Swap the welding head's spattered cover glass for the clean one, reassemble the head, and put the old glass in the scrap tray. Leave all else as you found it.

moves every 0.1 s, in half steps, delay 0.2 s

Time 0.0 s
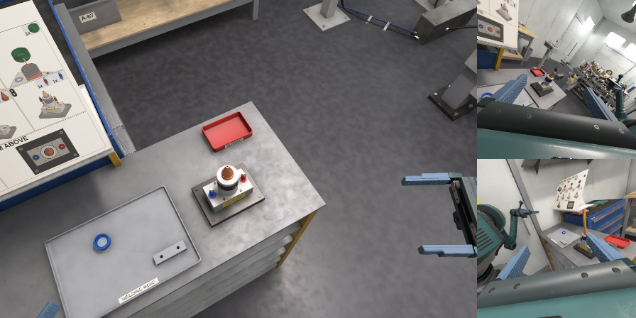C562 R574629295401511502502502600110e639672238 L445630254544507590586466461110e447688172

hold
B501499501
B503495504
B505490508
B507484512
B510480516
B513476519
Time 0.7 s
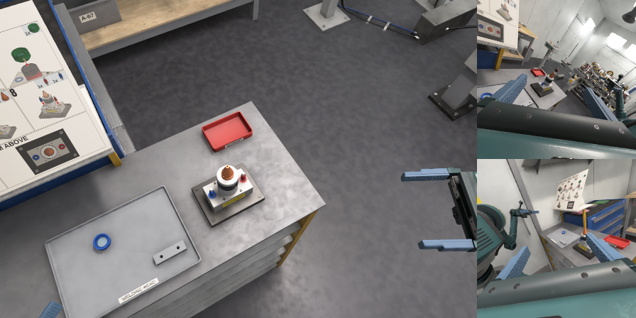C562 R575629299401511500500502600110e642672243 L447630255541507591586466463110e451688173

B515473522
B516469524
B517467526
B518466528
B519465528
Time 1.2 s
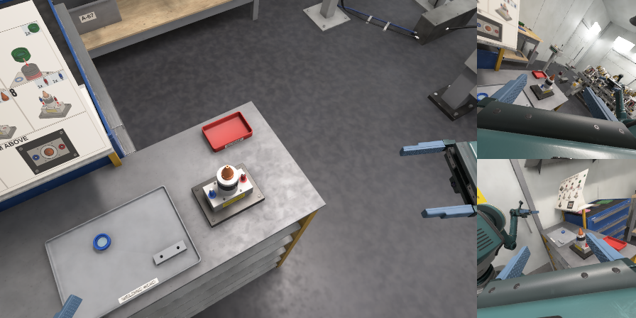C562 R579629312401511492492502600110e648672259 L454630258534507594589466470110e462688177

B519464528
B519465528
B518466528
B517468526
B515471524
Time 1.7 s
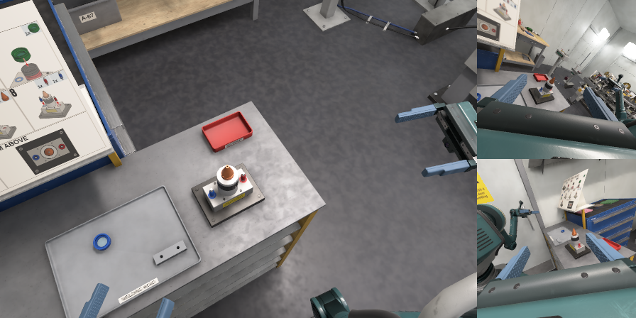C562 R582629331402511481481502598110e657672286 L464629264524507597592466480110e480688184

B514474521
B512477518
B509481515
B507486511
B505491507
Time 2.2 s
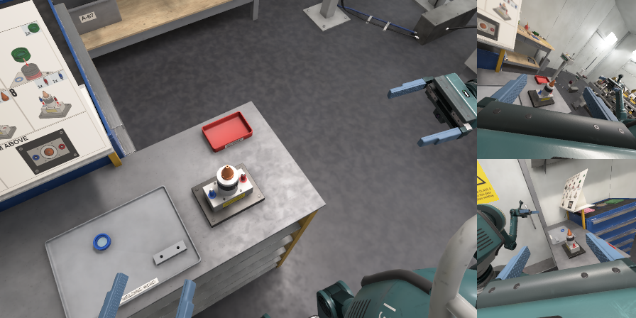C562 R583629346404511473473502596110e661672308 L470630269516507598593466487110e495688191

hold
hold
hold
hold
hold
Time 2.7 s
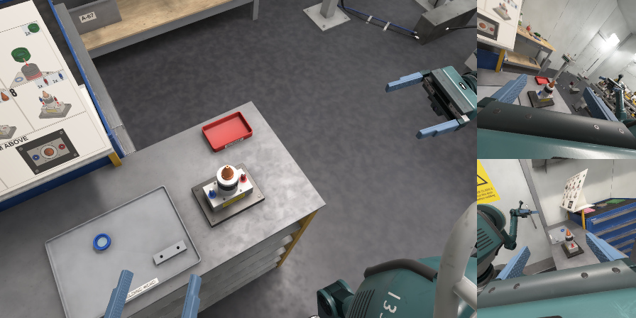C562 R583629349405511472472502596110e662672314 L472630270514507599593466489110e498688193

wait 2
R500502500 L500502500
R500512500e500512500 L500512500e500512500
R500528500e500528500 L500528500e498528500
R500542500e500540500 L500542500e502540500
R500550500e500546496 L500550500e510546500
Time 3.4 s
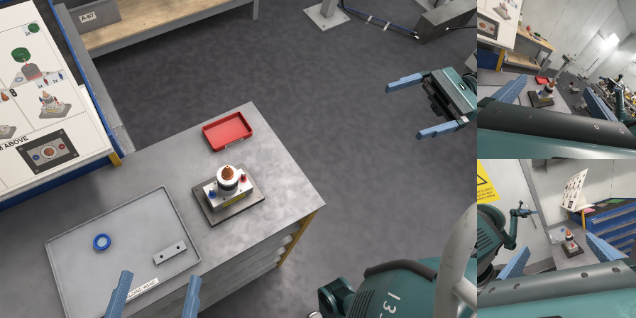C562 R583630349405511472472502596110e662673313 L472631270514507599593466489110e499689193

R500548500e500546496 L500548500e508544500
R500544500e500542498 L500544500e504542500
R500540500e500540500 L500540500e500540500
R500540500e500540500 L500542500e500540500
R500540500e500540500 L500540500e500540500
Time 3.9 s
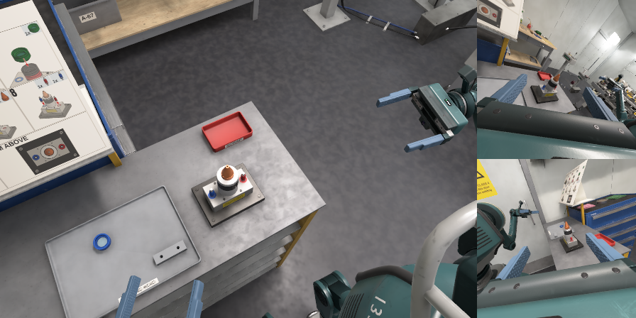C562 R583642349405511472472502596110e662685313 L472643270514507599593466489110e500701193

R500538500e500540502 L500538500e496540500
R500530500e500536506 L500530500e486538500
R500518500e500524508 L500518500e484526500
hold
hold
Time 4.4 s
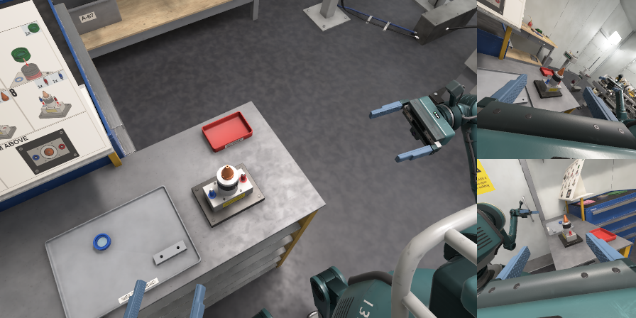C562 R583653349405511472472502596110e662696313 L472654270514507599593466489110e499712193

hold
hold
hold
L498502508496502512466
R500500500 L496502518493504526500
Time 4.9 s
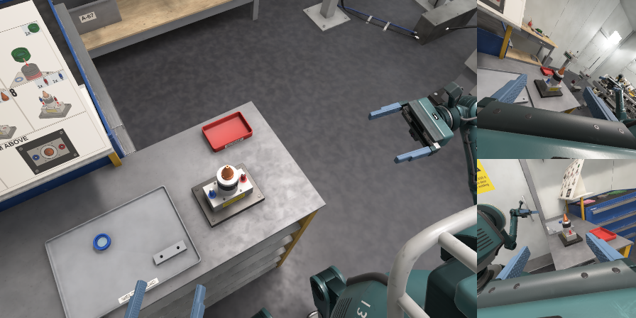C562 R583654349405511472472502596110e662697314 L472654270514507599593466489110e498713193

L499500532489508548500
L503500546484514568500
L511500558478522585500
L517500564476528595500
L529502563476536597500
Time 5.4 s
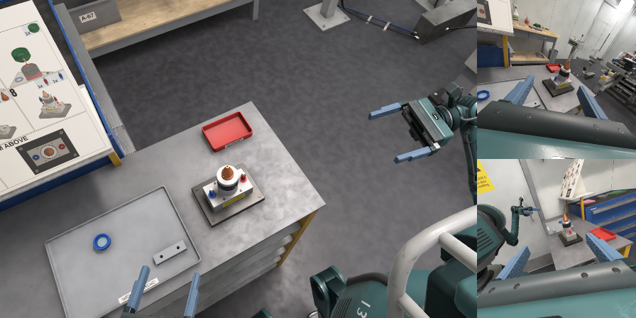C562 R583654349405511472472502596110e662697314 L472655277516521596599499484080e485708193

L535504557476542591500
L527504541482536568500
L517502526489526544500
L513500522491522534500
L513500522491522532500
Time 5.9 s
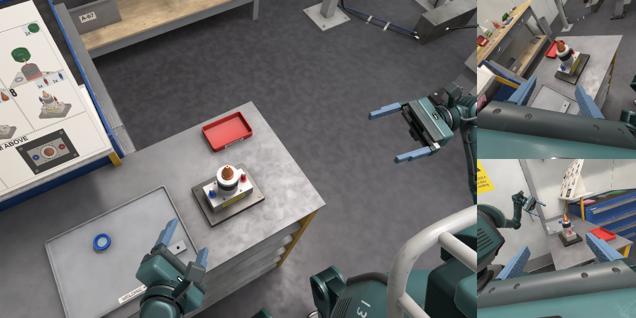C562 R583654349405511472472502596110e662697314 L479655293514554583560562450076e454677194

L510502520491522530500e477452533
L511502526489528534500e480506584
L513500534485538540500e483524624
L517500538481542546500
L517500544479552550500
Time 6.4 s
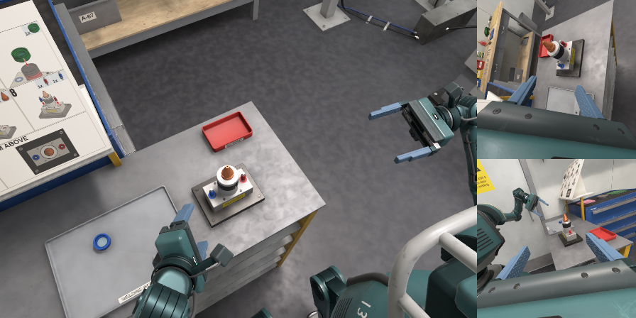C562 R583653348405511472472502596110e662697314 L482656299512565575524571434076e446663204

L519498552475566557500e501464626
L521498558471578559500e505438614
L523498557469586557500e510408596
Re498500500 L523496557469590549500e516394580
L519496558467592541500e528400575
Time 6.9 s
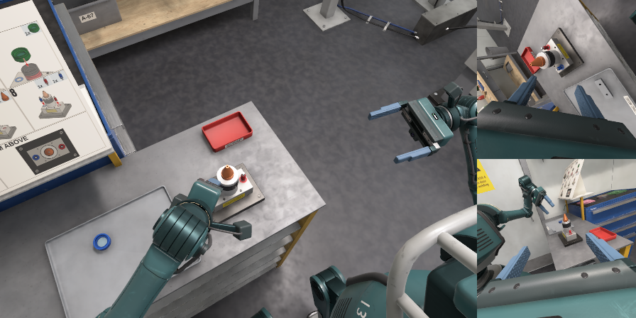C562 R583654349405511472472502596110e662697314 L488656314509587548442544431076e446651243

L519496556467592533500e542406577
L519498556467594527500e552414573
L517504550470586519500e556432567
L515520540476570513500e549466559
L511542528482548506500
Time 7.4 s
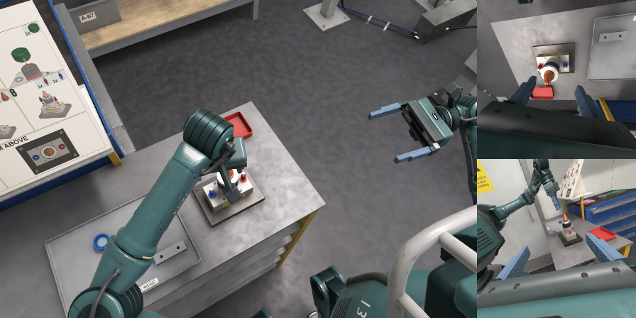C562 R583654349405511472472502596110e662697314 L494655328504599515400505492076e455629260

L504562516490528504500
L502574506496512502500
L500576500500504500500
L500568500
L500556500
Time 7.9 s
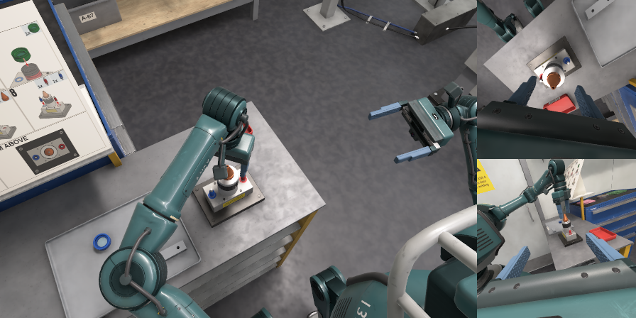C562 R583654349405511472472502596110e662697314 L496670335500600499405500532076e461632270

L502538500
L500522500
L500512500
hold
hold
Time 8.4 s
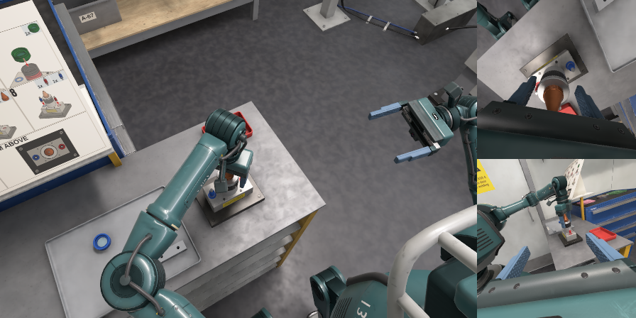C562 R583654349405511472472502596110e662697314 L496681335500600500405500532076e460637269

hold
L506496498502500498460
L510492498502500498460
L506494498500500498460
L502498500500492500460
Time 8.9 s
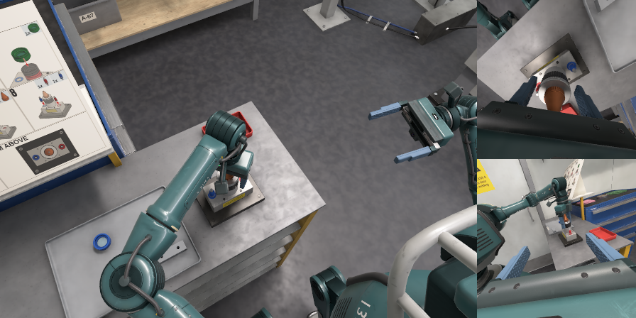C562 R583654349405511472472502596110e662697314 L497681334501600501405501532069e460637269

L500500500500450500460
L500500500500406500490
L500500500500386500490
L500500500500380500490e500490498
L500500500500380500500
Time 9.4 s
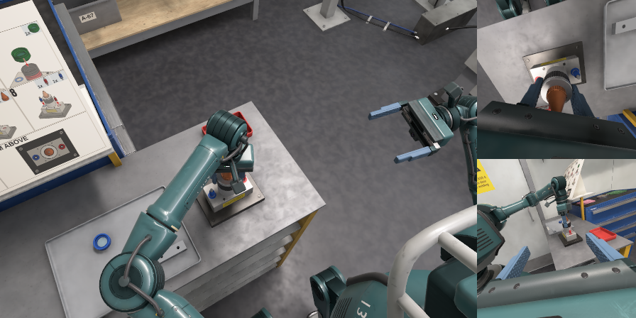C562 R583654349405511472472502596110e662697314 L498680334501600501401501486051e460636269

L500500500500382500500
L500500500500382500500
L500500500500382500500
L500500500500382500500
L500500500500382500500e500490498
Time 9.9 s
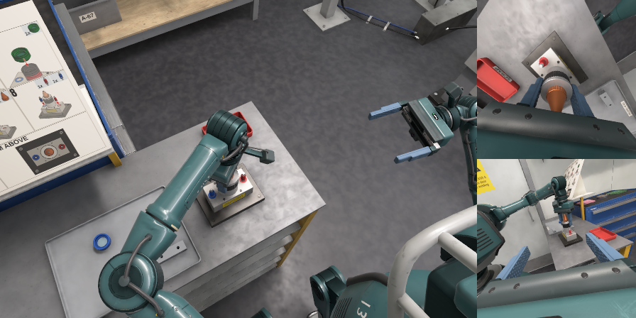C562 R583654349405511472472502596110e662697314 L498680334501600501471501404051e460635269

L500500500500382500500
L500500500500384500500
L500500500500384500500
L500500500502382500500e500486496
L500500500502382500500
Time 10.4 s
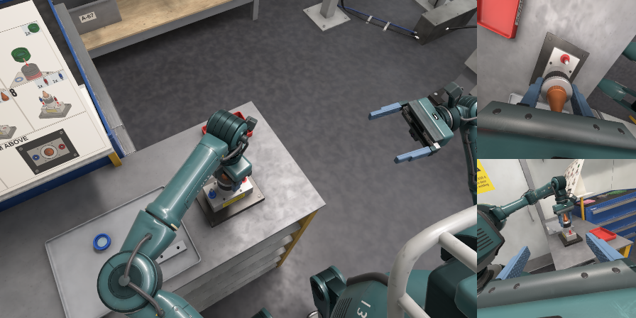C562 R583654349405511472472502596110e662697314 L498680334501600500573499431051e460633268

L500500500500382500500
L500500500500382500500
L500500500500382500500
L500500500500382500500
L500500500500382500500
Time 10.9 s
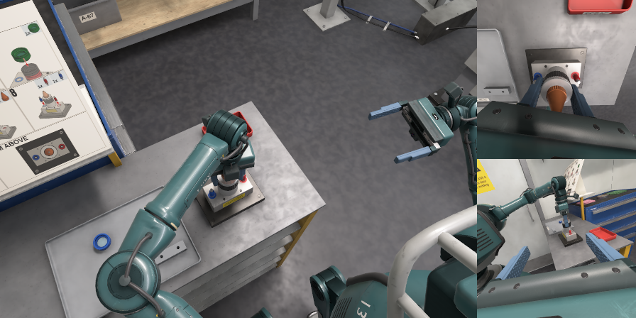C562 R583654349405511472472502596110e662697314 L498680334501600501593499536051e460630268

L500500500500382500500e502486498
L500500500500382500500
L498500500500382500500
L498500500500382500500
L498500500502382500500
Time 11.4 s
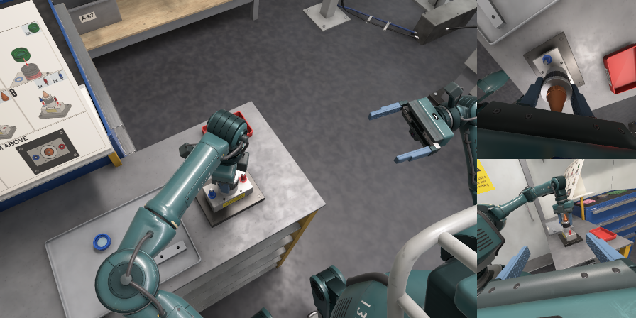C562 R583654349405511472472502596110e662697314 L498680334501600500509499600051e461627268

L498500500502392500500e502484496
L498500500502432500500
hold
L498500500502496500500
hold
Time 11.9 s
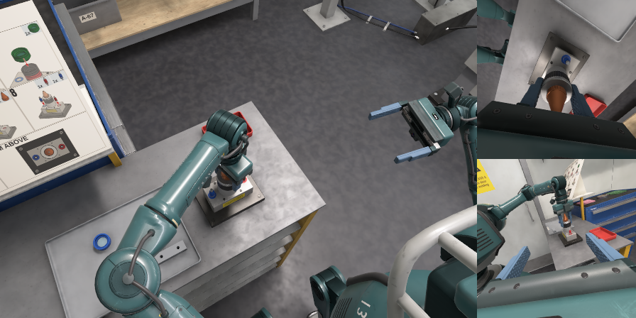C562 R583654349405511472472502596110e662697314 L498680334501600500430501572051e462624267

L498500500500502500510
L498500500500514500500
L498500500502534500500
L502500500502568500500
L502500500500600500500
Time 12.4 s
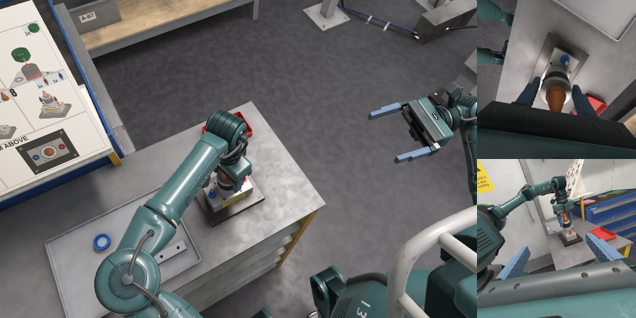C562 R583654349405511472472502596110e662697314 L498680334501600501435500576061e462624267

L500500500500614500500
L500500500500618500500
L500500500500618502500
L500500500500618502500
L500502500500618500500
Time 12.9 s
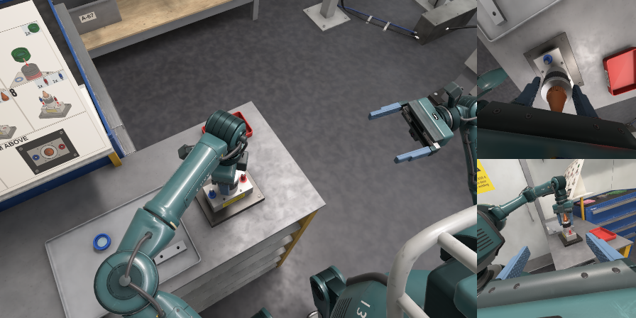C562 R583654349405511472472502596110e662697314 L498680334502600501527499596061e461628267

L500500500500618500500
L500500500500616500500
L500500500500616500500e500500500
L500500500502618500500
L500500500502618500500
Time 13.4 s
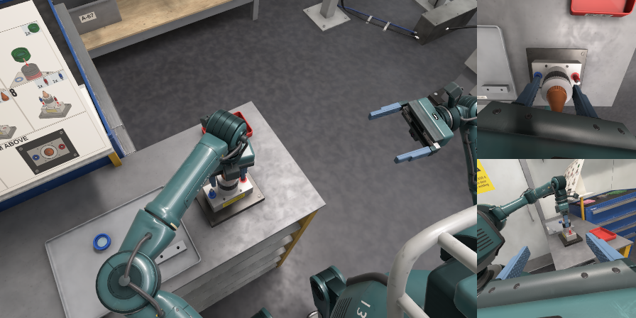C562 R583654349405511472472502596110e662697314 L498680334502600500600498507061e460631268

L500502500500618500500
L500500500500618500500
L502500500500616502500
L500500500500616502500
L500500500500618500500
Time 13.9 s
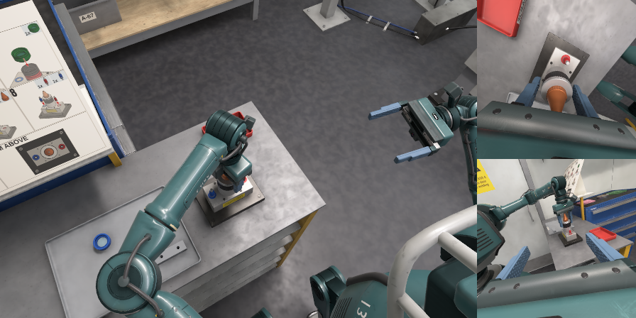C562 R583654349405511472472502596110e662697314 L498680334502600501559500419061e460632268

L500500500500618500500
L500500500500618500500
L500500500500610500500
L500500500500568500500
hold
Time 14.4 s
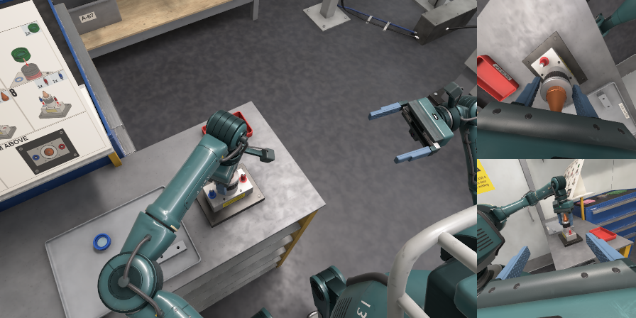C562 R583654349405511472472502596110e662697314 L498680334502600501454502411061e460635269

hold
hold
L500500500500486500460
L500500500500468500460
L500500500500432500460
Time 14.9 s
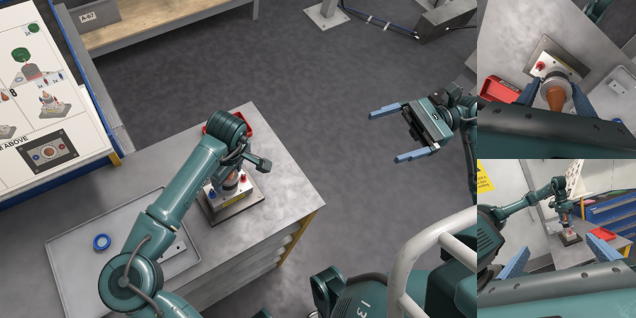C562 R583654349405511472472502596110e662697314 L498680334502600501439502421061e460635269

L500500500500400500490e500490498
L500500500500386500490
L500500500500382500490
L500500500500382500500
L500500500500382500500
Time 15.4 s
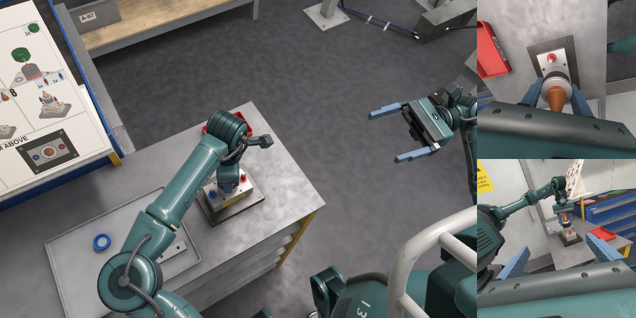C562 R583654349405511472472502596110e662697314 L498680334501600501515501401051e460634268

L500500500500382498500e500490498
L500500500500382498500
L500500500500382500500
L500500500500382500500
L500500500500382500500
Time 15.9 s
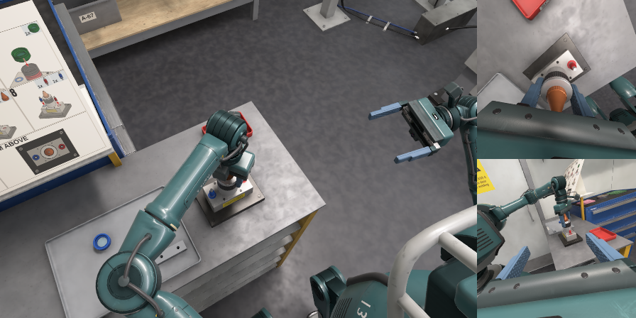C562 R583654349405511472472502596110e662697314 L498680334501600501595499470051e460632268

L500500500500384498500e502484498
L500500500500384498500
L500500500500382498500
L500500500500382498500
L500500500500382498500
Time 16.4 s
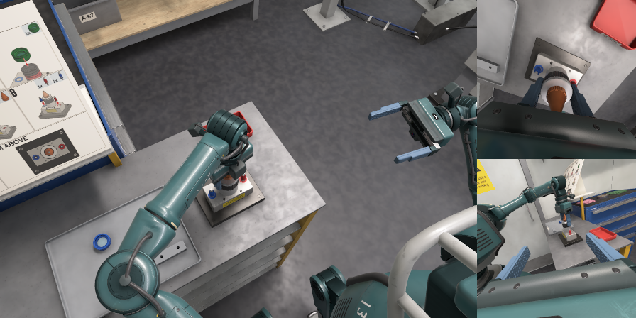C562 R583654349405511472472502596110e662697314 L498680334501600501569499572051e461629268

L500500500500382498500
L500500500500382500500
L500500500500382500500
L498500500500390500500e502484496
L498500500500432500500
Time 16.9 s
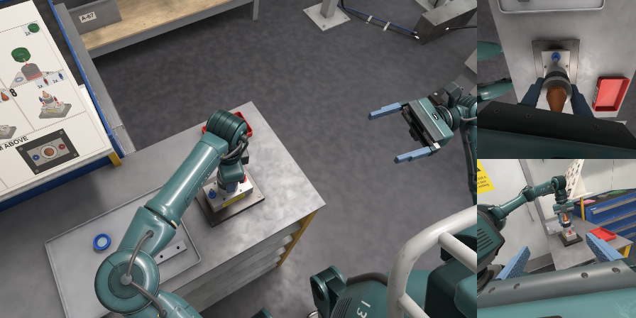C562 R583654349405511472472502596110e662697314 L498680334501600500465500594051e461626268

hold
L500500500500496500500
hold
hold
L498500500502514500510
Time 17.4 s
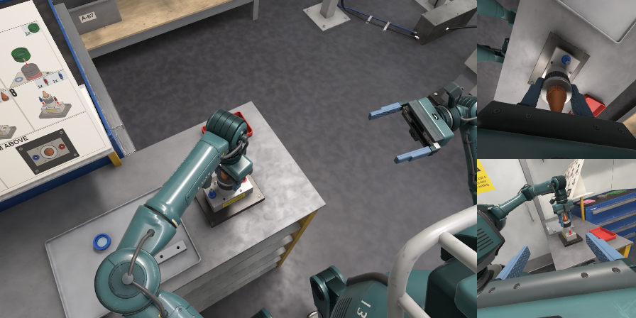C562 R583654349405511472472502596110e662697314 L498680334501600500430501571051e462624267

L498500500502534500500
L500500500500568500500
L502500500500600500500
L502500500500614500500
L500500500500618502500
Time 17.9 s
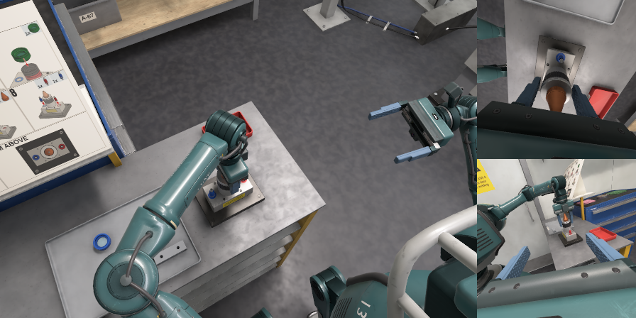C562 R583654349405511472472502596110e662697314 L498680334502600501462500592061e461625267

L500500500500618502500
L500500500500618500500
L500500500500618500500
L500500500500618500500
L500502500500616500500
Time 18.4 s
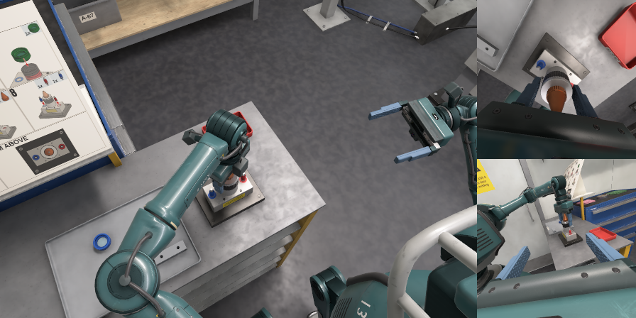C562 R583654349405511472472502596110e662697314 L498680334502600501566498575061e461629268

L500500500502616500500
L500500500502618500500
L500500500500618502500e500502500
L500500500500618502500
L500500500500618500500
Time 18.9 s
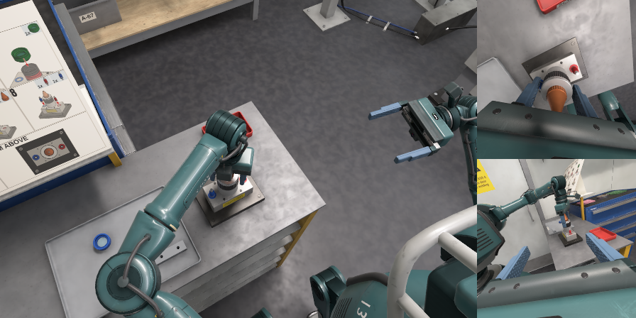C562 R583654349405511472472502596110e662697314 L498680334502600501596499473061e460632268

L500502500500616500500
L500500500500616500500
L500498500500618500500
L500500500500618500500
L500502500500618500500
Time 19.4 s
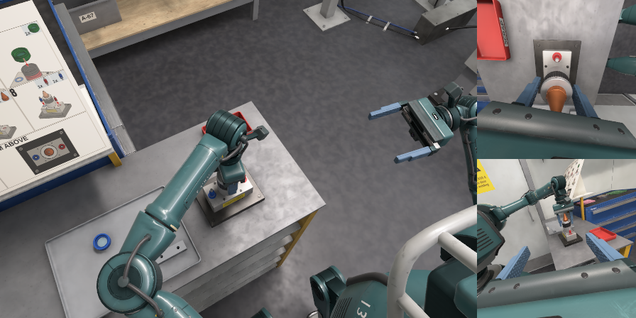C562 R583654349405511472472502596110e662697314 L498680334502600501519501402061e460634268

L500500500500610502500
L500500500500568502500
L502500500500524500500
hold
L500500500
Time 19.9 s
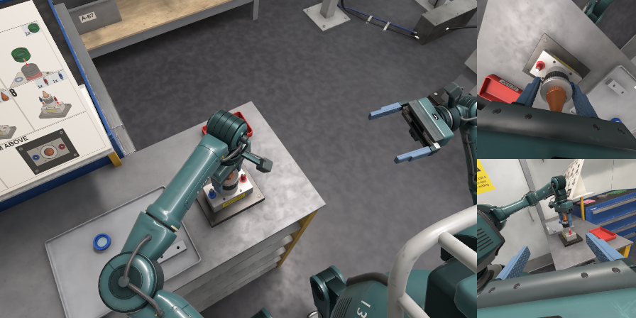C562 R583654349405511472472502596110e662697314 L498680334501600501437502422061e460635269

L500500500500496500460
L500500500500486500460
L500500500500468500460
L500500500500432500460e500490498
L500500500500400500490
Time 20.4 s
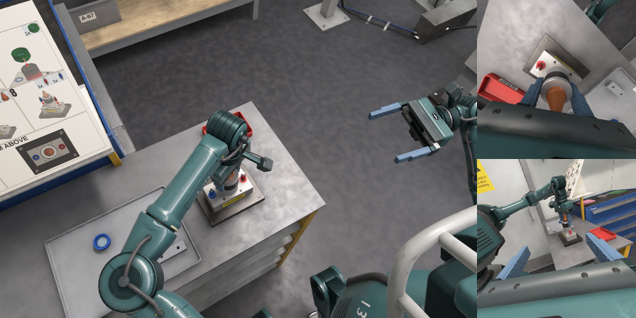C562 R583654349405511472472502596110e662697314 L498680334501600501443502418052e460635269

L500500500500386500490
L500500500500382498490
L500500500500382498500
L500500500500382500500
L500500500500382500500e502488500
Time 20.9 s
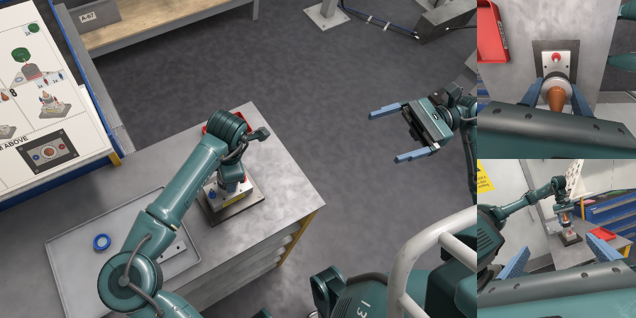C562 R583654349405511472472502596110e662697314 L498680334501600501536500407051e460634269

L500500500500382500500
L500500498500382500500
L500500498500382498500
L500500498500384498500
L500500498500384498500e500486496
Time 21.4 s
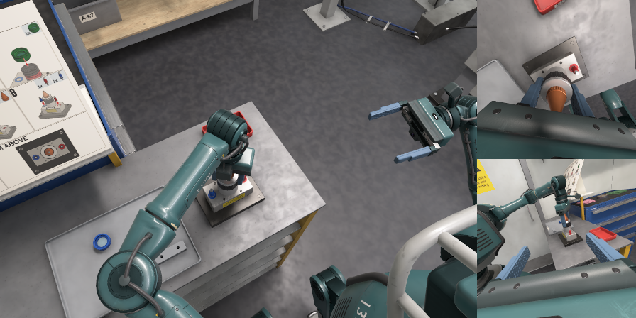C562 R583654349405511472472502596110e662697314 L498680334501600501600499492051e460631268

L500500500500382498500
L500500500500382498500
L500500500500382498500
L500500500502382498500
L500500500502382500500
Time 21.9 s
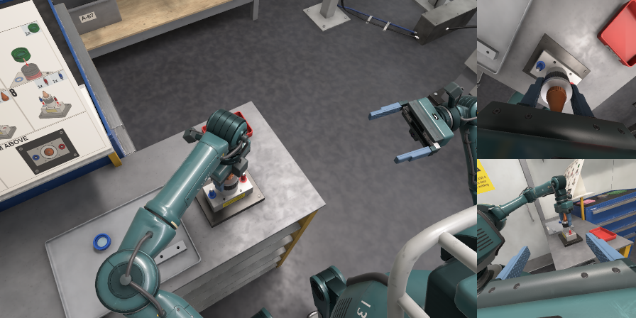C562 R583654349405511472472502596110e662697314 L498680334501600500551499586051e461628268

L500500500502382500500
L500498500502382500500e502482496
L500498500502392500500
L500498500502432500500
hold
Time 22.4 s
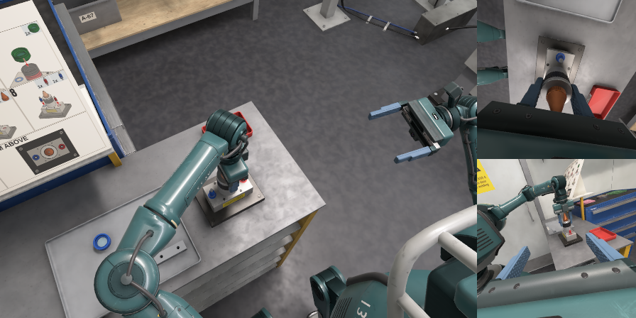C562 R583654349405511472472502596110e662697314 L498680334501600500446500584051e461625267

hold
hold
L500500500502514500510
L500500500502532500500
L500500500500568500500
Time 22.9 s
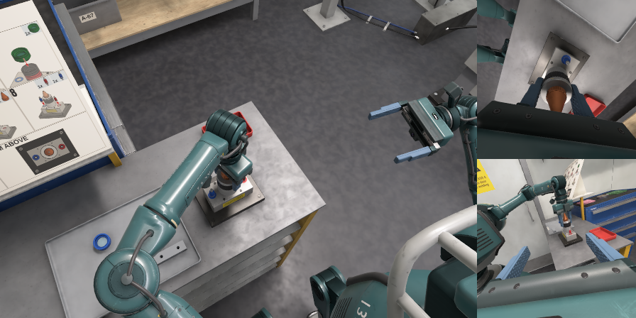C562 R583654349405511472472502596110e662697314 L498680334502600501433501575053e461625267

L500500500500600502500
L500500502500614500500
L500500500500618500500
L500500500502618500500
L500502500502616500500
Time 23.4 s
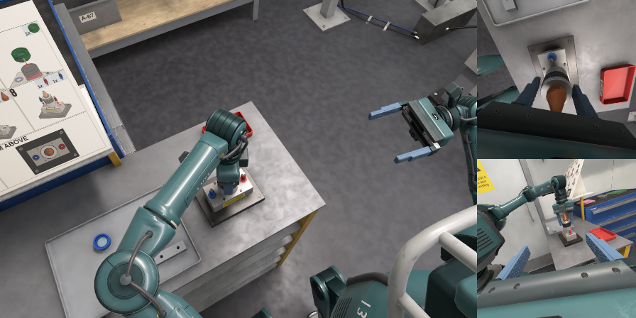C562 R583654349405511472472502596110e662697314 L498679334502600500505500600061e461627268

L500502500500616502500
L500500500500618502500
L500500500500618500500
L500500500500618500500
L500500500500618500500
